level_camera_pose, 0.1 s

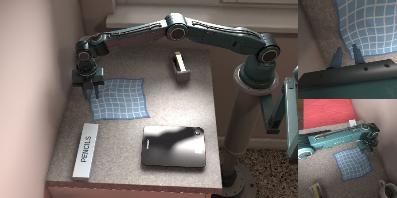R -219 992 913, 0 100 0, 100 0 9, 30. Camera 1909, 0 74 67, 100 0 0
R445748478500600500600500509030

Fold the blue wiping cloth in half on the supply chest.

R444756478500600500600500509030
